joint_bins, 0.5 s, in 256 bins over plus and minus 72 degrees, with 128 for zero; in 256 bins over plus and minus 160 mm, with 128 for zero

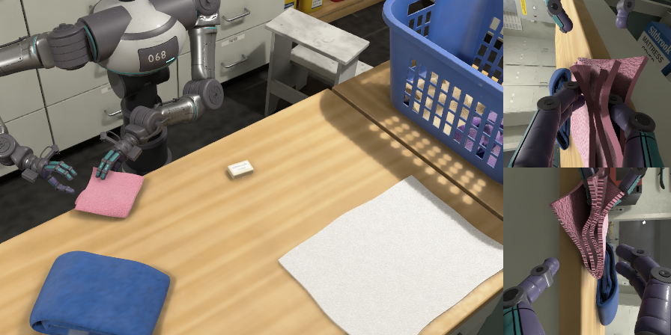R joints 110 131 43 119 -14 -30 -113, 242 -323 16, 87 47 -17, 15 8 98, 44, tips 0 -28 96, 8 27 97, -8 27 96. L joints 33 -14 112 87 -164 -37 15, 274 -257 28, 34 -90 -26, -15 22 -96, 5, tips 0 12 98, 8 -2 99, -8 -6 98. Torso joints 299. Camera 1234 -649 1076, -53 46 -71, 61 79 5

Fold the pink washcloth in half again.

140 125 114 135 128 149 126 146 128 128 128 128 129 128 128 129 128 123 126 131 129 128 123 119 0 128 128 128 128 128 128 128 128 128 129
